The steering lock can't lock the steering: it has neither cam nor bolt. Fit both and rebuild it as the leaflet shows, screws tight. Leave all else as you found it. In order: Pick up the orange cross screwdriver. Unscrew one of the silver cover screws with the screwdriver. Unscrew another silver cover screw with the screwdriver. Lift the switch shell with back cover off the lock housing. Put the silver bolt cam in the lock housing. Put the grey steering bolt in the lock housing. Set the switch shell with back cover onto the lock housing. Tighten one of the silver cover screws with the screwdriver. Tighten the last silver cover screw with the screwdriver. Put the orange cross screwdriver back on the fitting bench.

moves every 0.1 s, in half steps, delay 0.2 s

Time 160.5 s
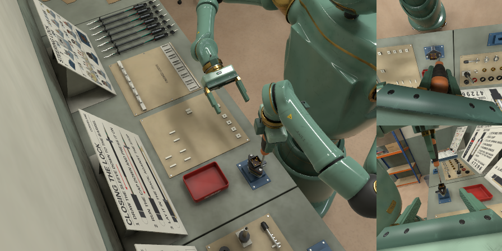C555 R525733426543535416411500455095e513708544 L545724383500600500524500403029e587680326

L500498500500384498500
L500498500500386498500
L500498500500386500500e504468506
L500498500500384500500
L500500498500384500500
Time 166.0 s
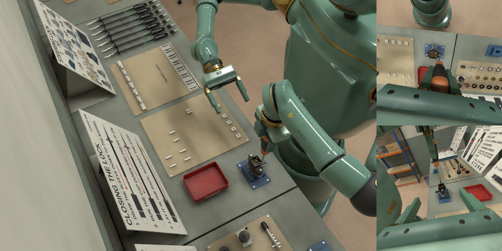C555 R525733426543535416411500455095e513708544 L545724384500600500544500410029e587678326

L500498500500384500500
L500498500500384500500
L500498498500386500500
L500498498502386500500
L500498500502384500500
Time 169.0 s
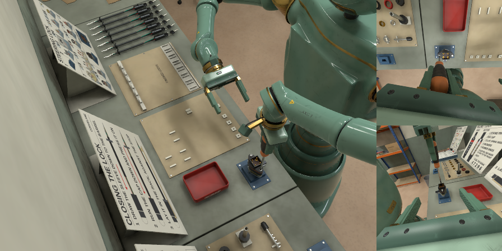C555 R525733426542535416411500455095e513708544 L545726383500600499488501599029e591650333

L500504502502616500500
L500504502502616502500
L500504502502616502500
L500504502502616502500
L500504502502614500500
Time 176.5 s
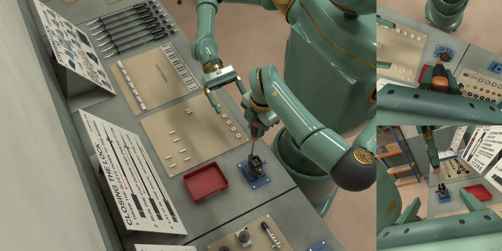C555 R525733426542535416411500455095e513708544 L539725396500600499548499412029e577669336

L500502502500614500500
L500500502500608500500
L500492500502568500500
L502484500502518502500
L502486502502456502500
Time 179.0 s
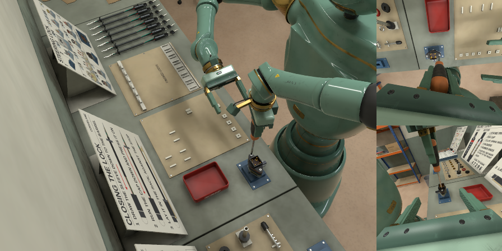C555 R525733426543535416411500455095e513708544 L539723397499600499475501597029e584636351

L500498500500394500500e500502498
L500498500500432502500
hold
L502498500500496500500e500504496
hold
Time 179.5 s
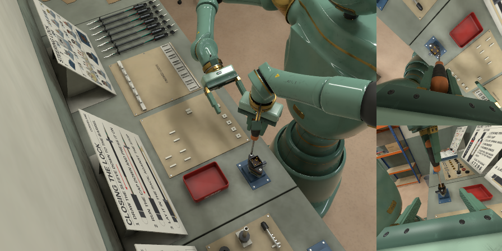C555 R525733426542535416411500455095e513708544 L539723396499600499411500546029e584635351

hold
L502502502502500500500
L502506502
L500510500
L500512500500508500500
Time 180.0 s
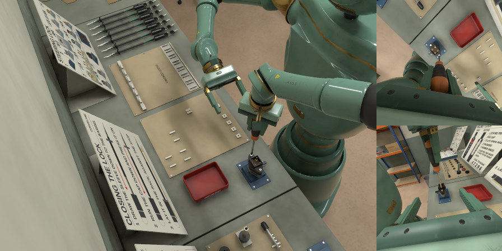C555 R525733426542535416411500455095e513708544 L539723397500600500411500545029e584636351

L500506502500548500500
L502504502500592500500
L502504500502612500500
L502504500502618500500
L502504502502618500500
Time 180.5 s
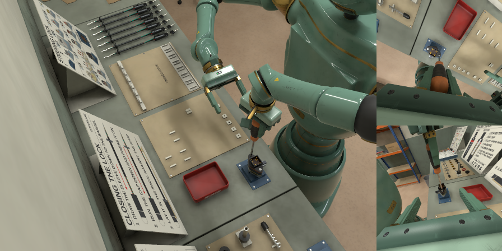C555 R525733426542535416411500455095e513708544 L539725397500600500440500580029e582641347

L502504502500618500500
L500504502500616500500
L502504502502618500500
L502504502502618500500
L502502502502618500500
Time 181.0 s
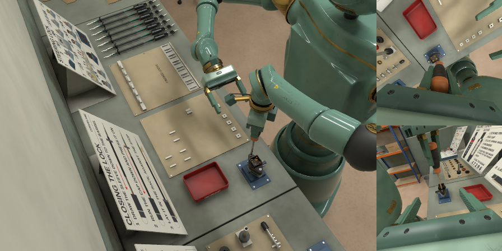C555 R525733426542535416411500455095e513708544 L539725397500600500543500590029e580654340

L502502502502616500500
L502502502502616500500
L502502502502616500500
L502502502502618500500
L502502502502618500500e492556497
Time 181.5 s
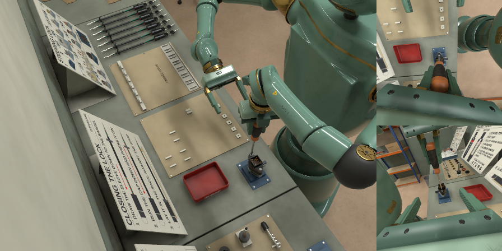C555 R525733426542535416411500455095e513708544 L539725396500600500600500504029e577667336

L502502502502618500500
L502502502502616502500
L502502502502618502500
L502502502502618500500e492556505
L500502502502616500500
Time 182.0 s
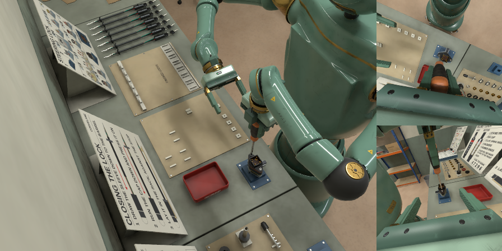C555 R525733426542535416411500455095e513708544 L539725396500600500550500413029e575680335

L500502502502616500500
L502500502502610500500
L502492502502570502500e500510502
L502484502502518500500
L502486502502456500500
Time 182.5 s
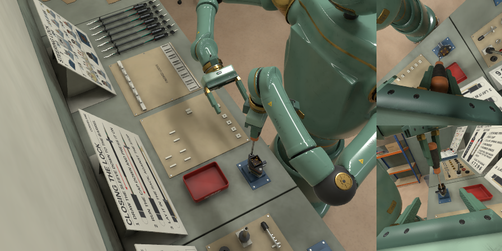C555 R525733426542535416411500455095e513708544 L539725396500600499452500412029e573691337

L500496500500410500500
L500498500500390500500
L500498500500384498500e507456493
L500498500500384498500
L500498500500386498500
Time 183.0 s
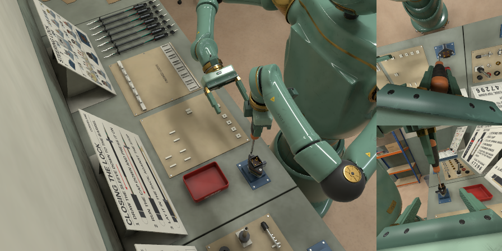C555 R525733426543535416411500455095e513708544 L539723397500600500513500401029e575682336

L500498500500386500500
L502498500500384500500
L502498500500384498500e508458503
L500498500500384498500
L500498500500384498500e507462507
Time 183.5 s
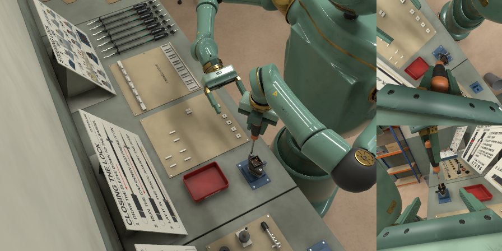C555 R525733426543535416411500455095e513708544 L539723397500600500594500466029e577669336

L502498500500384500500
L502498500500386500500
L502500500500386498500
L500498500500384498500
L500498500500384500500
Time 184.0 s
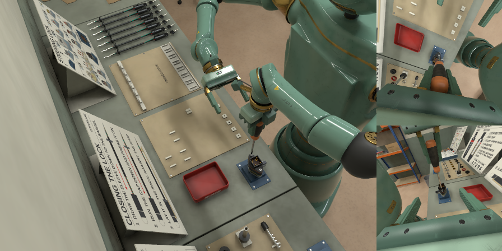C555 R525733426543535416411500455095e513708544 L539723397500600500574500567029e579658338

L502498500500384500500
L502498498500384498500
L500498498500384498500
L500498500500386500500
L502498500500386500500
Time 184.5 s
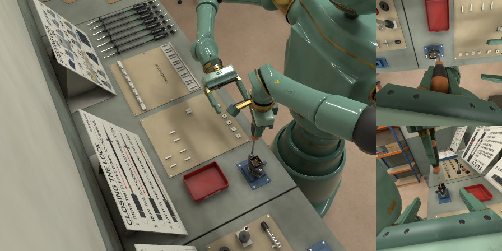C555 R525733426543535416411500455095e513708544 L539723396500600500474500597029e582645344

L502498498500392500500e508470525
L500498500500432500500
hold
L502498500
hold
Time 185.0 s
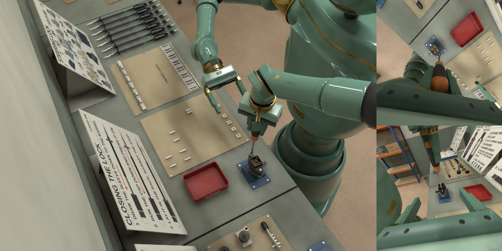C555 R525733426543535416411500455095e513708544 L539723396500600501411500545029e584636351

hold
L500502500498500500500
L500504500
L502508500
L502510500500508500500
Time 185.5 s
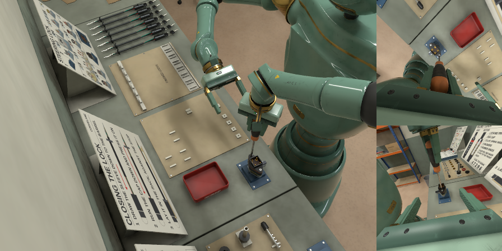C555 R525733426542535416411500455095e513708544 L539724396500600500411500545029e584635351

L502508500500548500500
L502504500500592500500
L502504500500614500500
L500504500500618498500
L500504502500618498500
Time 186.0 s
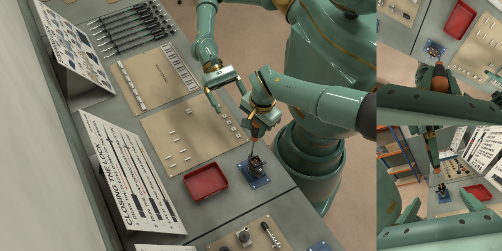C555 R525733426542535416411500455095e513708544 L539725396499600500440500580029e582640348

L502504502500618500500
L502504500500616500500
L502502500500616500500
L500502502500618498500
L500504502500618500500
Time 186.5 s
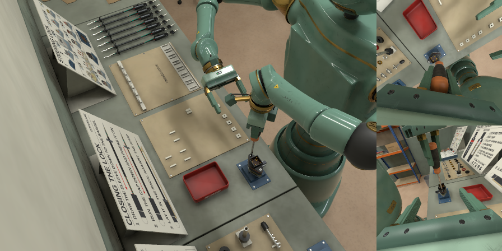C555 R525733426542535416411500455095e513708544 L539725396500600499543501590029e580653340

L502502502502618500500
L502502500500616500500e491560487
L502502500500616500500
L500502502500618500500
L502502502500618500500
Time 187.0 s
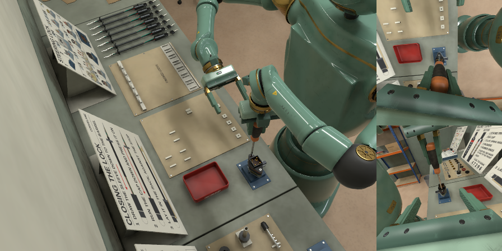C555 R525733426542535416411500455095e513708544 L539725396500600499600500504029e577667336

L502502502502616500500
L502502502502616500500
L502502502502618500500
L502502502502618500500e492556505
L502502502502616500500
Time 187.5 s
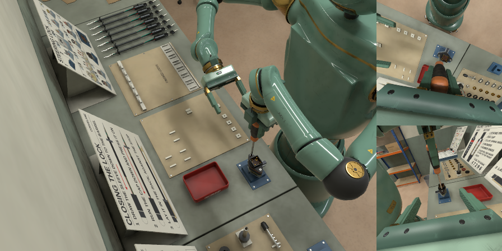C555 R525733426542535416411500455095e513708544 L539725396500600499550499413029e575679335

L500502502502616500500
L500500502502610500500
L502492502500570500500
L502484500500518500500e500486500
L500486502502456500500e505464494
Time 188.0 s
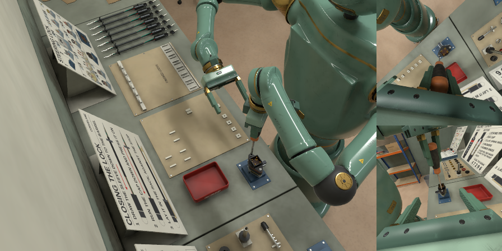C555 R525733426542535416411500455095e513708544 L539725396500600499452499412029e574691337

L500494500502408500500e507456491
L500498500500388500500
L500500500500384500500
L500498500500384500500
L502498500500386500500
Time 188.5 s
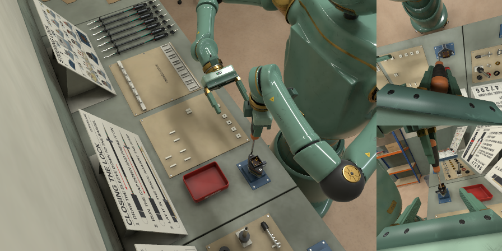C555 R525733426543535416411500455095e513708544 L539723396500600500513500401029e575683336

L502498500500386500500
L500498500500386498500e508458501
L500498500500384498500
L500498500500384500500e506464505
L502498500500384500500
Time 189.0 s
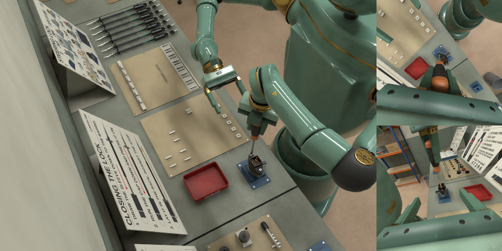C555 R525733426543535416411500455095e513708544 L539723396500600500594500465029e577669336

L502498500500384500500
L502498500500386500500
L500498500500386500500
L500498498500384498500
L502498498500384498500
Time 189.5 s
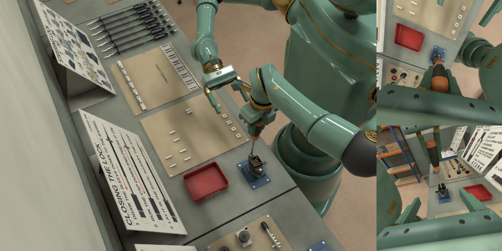C555 R525733426543535416411500455095e513708544 L539723396500600500574500567029e579657338

L502498500500384500500
L502498500500384500500
L502498500500384500500
L500498500500386500500
L500500500498386500500
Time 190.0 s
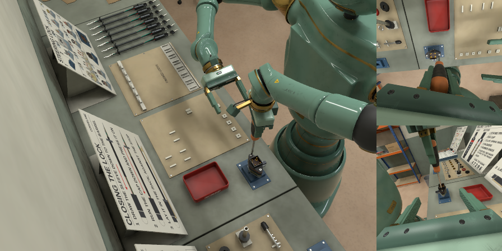C555 R525733426543535416411500455095e513708544 L539723396500600500475500597029e582644344

L502498500498392500500e506470526
L502498498500432500500
L502498498500476500500
hold
hold
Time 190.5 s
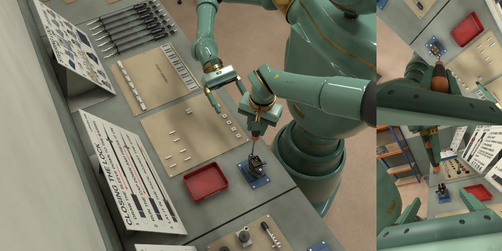C555 R525733426542535416411500455095e513708544 L539723396500600500411500546029e584635352

L500498502
L500500502502500502500
L500502502
L500506502
L502510502
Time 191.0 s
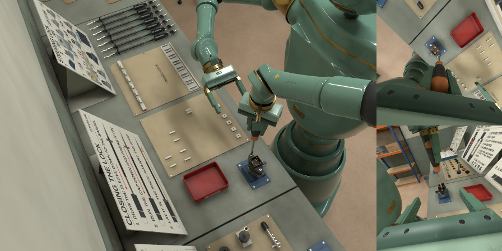C555 R525733426543535416411500455095e513708544 L539723396500600500411500545029e584635352

L502510500500508500500
L502506500500548500500
L502504500500592500500
L500504500500614500500
L500504500500616500500
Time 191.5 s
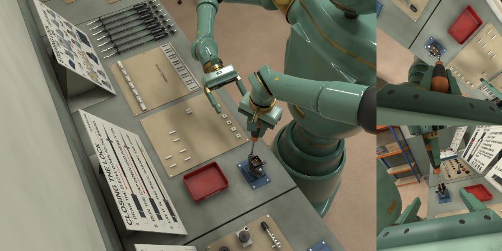C555 R526733426542535416411500455095e513708544 L539725397500600500424500565029e583638350

L500504500500616500500
L502504502500618502500
L500504500500618502500
L500502500500616500500
L500502500500618500500
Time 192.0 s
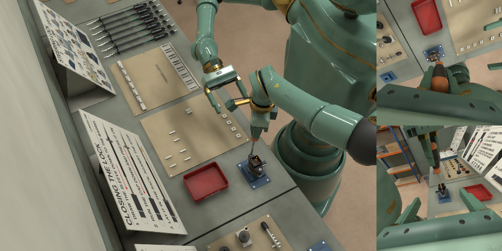C555 R525733426542535416411500455095e513708544 L539725396499600500522500597029e580651341

L500502502500618502500
L500502502500616502500
L500502502500616500500
L500502500500618500500
L500502500502618502500e493560491
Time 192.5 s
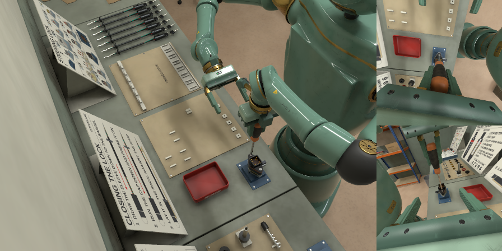C555 R525733426542535416411500455095e513708544 L539725396500600500597500526029e578663337

L500502500502618502500
L500502502500616502500
L500502504500616502500
L500502502500618502500
L500502502500618500500e492556505
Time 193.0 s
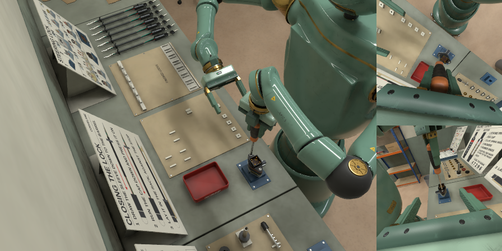C555 R525733426542535416411500455095e513708544 L538725396500600500568500426029e576677335

L502500502502616500500
L502500502502616502500
L500500502502608502500
L500492502500570500500
L500484502502518500500
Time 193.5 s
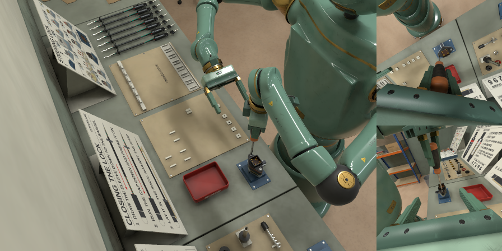C555 R525733426542535416411500455095e513708544 L539726396500600500467500406029e574689336

L500486502502454500500e502482496
L502494500500408500500
L502498498500388500500
L500498500500386500500
L500498500500384498500
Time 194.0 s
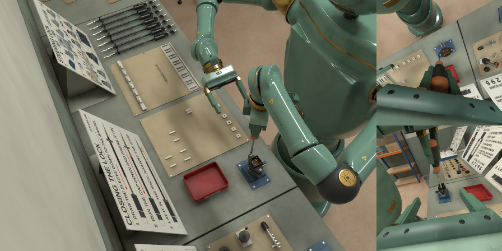C555 R525733426543535416411500455095e513708544 L538724396500600500491500400029e574687336

L502498500500384498500e508456497
L502498500500384500500
L502498500500384500500
L502498500500386500500
L500498500502384500500
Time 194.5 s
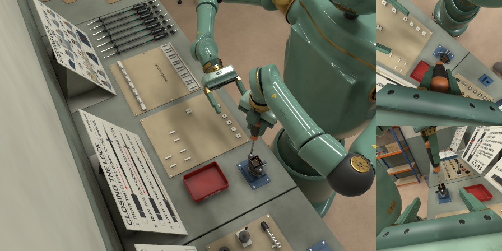C555 R525733426543535416411500455095e513708544 L539724396500600500584500446029e576674335

L500498500502384498500
L502498500500384498500
L502500500500384498500
L502500500500386500500
L502498500500386500500
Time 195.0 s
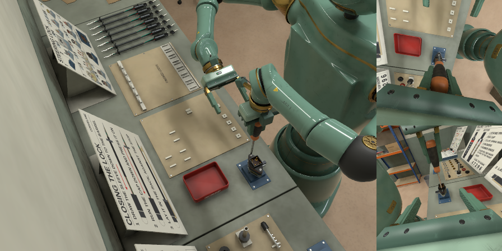C555 R525733426543535416411500455095e513708544 L539724396500600500587500550029e579660337

L502498500500384500500
L502498500500384498500
L500498500502384498500
L500498500500386500500
L500498500500386500500
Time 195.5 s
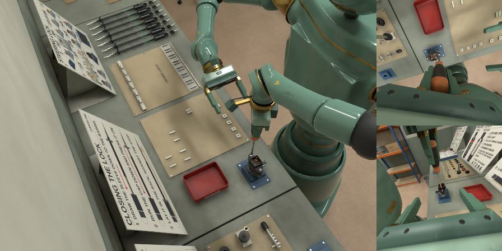C555 R525733426543535416411500455095e513708544 L539724396500600500496500600029e581647343

L502498500500384500500
L500498500500392500500e508472521
L500498500500432500500
hold
L502498500
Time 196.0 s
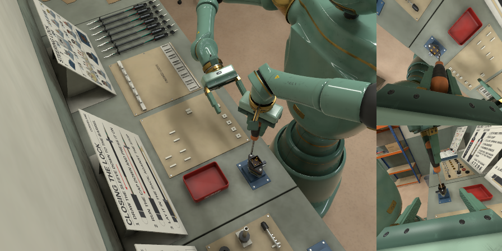C555 R525733426543535416411500455095e513708544 L539724397500600500413500549029e584636351

hold
hold
L500498500500500500500
L500500500
L502504502
L502508502
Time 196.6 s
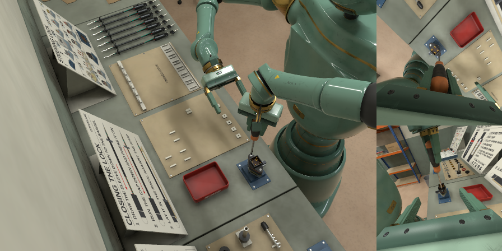C555 R525733426542535416411500455095e513708544 L539723396500600500411500545029e584636351

L500510500
L500510500500526500500
L502504502500572500500
L502504500500604500500
L502504498500616500500
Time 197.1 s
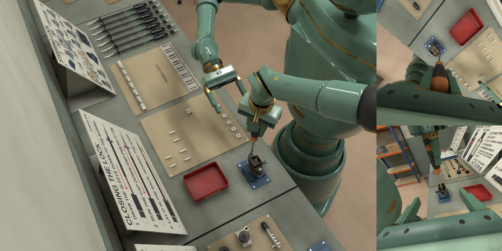C555 R525733426542535416411500455095e513708544 L539725397500600500418500558029e583637350

L502504500500618500500
L500504500500618500500
L500504500500618500500
L500504500500616500500
L500504500500618500500
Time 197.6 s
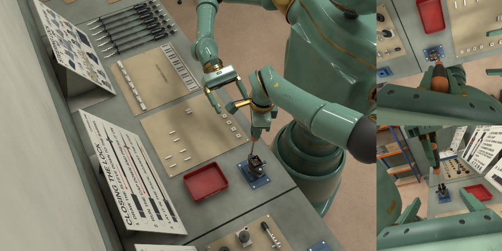C555 R525733426542535416411500455095e513708544 L539725396500600500512500599029e580650342

L500504500500618500500
L500504500500618500500e491556485
L500502500500616500500
L500502500502616500500
L500502500502618500500
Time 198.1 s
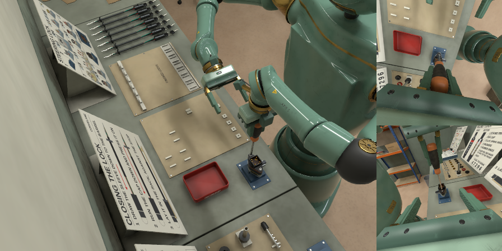C555 R525733426542535416411500455095e513708544 L538725396500600500593500536029e578663337

L500502502500618502500
L502502502500616502500e492556497
L502502502500618500500
L500502502502618500500
L500502502502618500500
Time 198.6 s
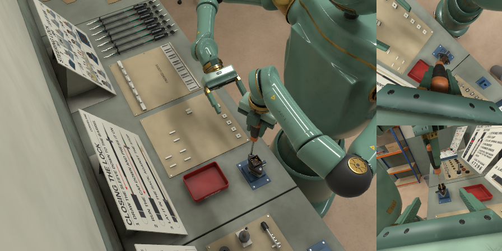C555 R525733426542535416411500455095e513708544 L539726396500600499575500434029e576676335

L502502502502616500500e494556504
L502502502502616500500
L500502502502618500500
L500496502502592500500
L502488502502544500500e502498498
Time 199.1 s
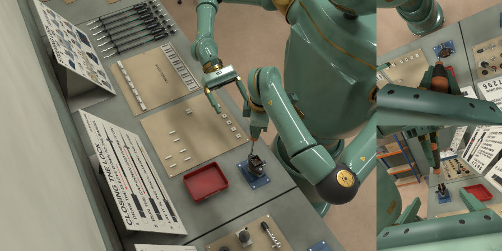C555 R525733426542535416411500455095e513708544 L538726396500600499476499403029e574689337

L502486502502486500500e505472492
L500490500502430500500e507460491
L500496498500396500500e509456489
L500498498500386500500
L500498500500384500500
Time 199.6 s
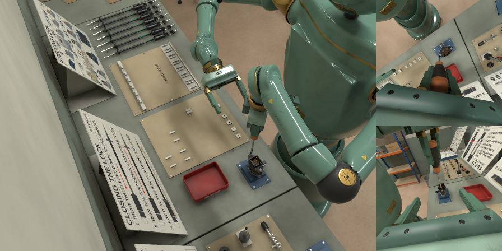C555 R525733426542535416411500455095e513708544 L538724397500600500481500402029e574687337

L500498500500384500500
L502498500500384500500
L502498500500386498500
L502498500500386498500e506456505
L500498500500384500500e506468503
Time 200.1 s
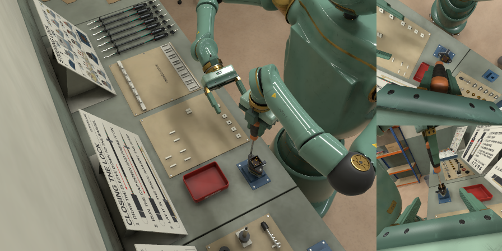C555 R525733426543535416411500455095e513708544 L538724396500600500578500437029e576673335

L502498500500384500500
L502498498500384498500
L502498500500384498500
L502498500500386500500
L502498500500386500500
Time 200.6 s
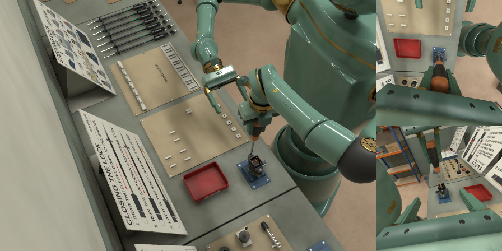C555 R525733426543535416411500455095e513708544 L538724396500600500591500540029e578662337

L502498500500384500500
L500498500500384500500
L500500500500384498500
L502498500500384498500
L502498500500384500500
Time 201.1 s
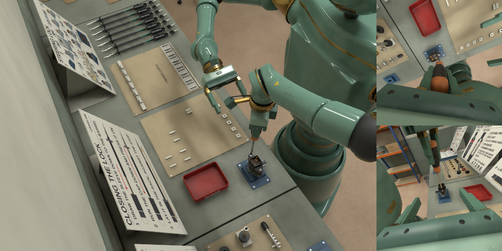C555 R525733426543535416411500455095e513708544 L539724396500600500507500600029e581649342

L502498500500386500500
L500498500500384500500e508464529
L500498500500410500500e503482518
L500498500500458500500
hold
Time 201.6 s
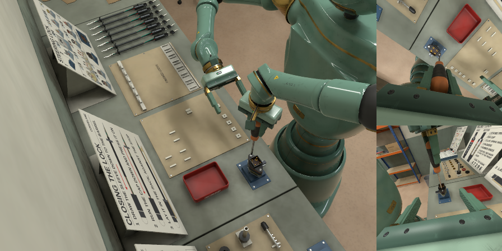C555 R525733426543535416411500455095e513708544 L538724397500600500416500554029e583637351

hold
L502502500498500500500
L502506500498498500500
L502508500
L502510500500508502500
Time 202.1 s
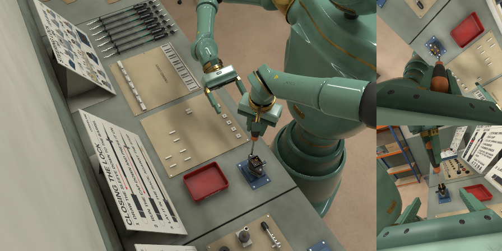C555 R525733426542535416411500455095e513708544 L539724396500600500411500545029e583636352

L502508500500548500500
L502504500500592500500
L502504500500612500500
L502504500500616498500
L502504500500618498500
